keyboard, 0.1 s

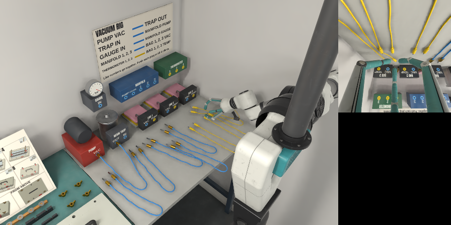R 210 1036 1240, -52 69 50, -85 -36 -39, 26, tips 0 -19 199, 17 10 200, -17 10 199. Base. Camera 1101, 0 64 77, 100 0 0

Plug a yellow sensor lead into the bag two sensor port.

> f7 x1
